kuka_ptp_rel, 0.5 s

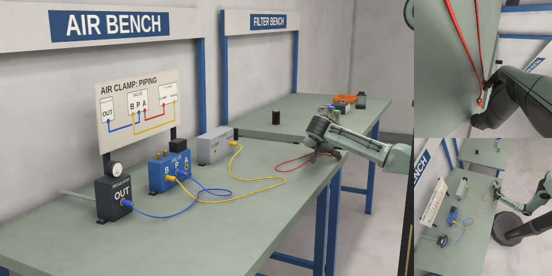R joints -43 -12 116 -58 -79 1, 475 80 17, 30 -76 -57, 93 36 2, 47, tips 20 11 148, 19 101 150, 8 52 89, -13 48 79. Torso joints 625. Base. Camera -975 743 500, 96 -13 -26, -14 -99 -2

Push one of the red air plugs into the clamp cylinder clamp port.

PTP_REL {A1 0.43, A2 -0.12, A3 -0.03, A4 0.12, A5 0.44, A6 -0.07}
GRIP(38.7)
SET_thumb({thumb_x 0.1, thumb_y 5.3, thumb_z -8.4})
SET_index({index_x 1.1, index_y -7.6, index_z -12.3})
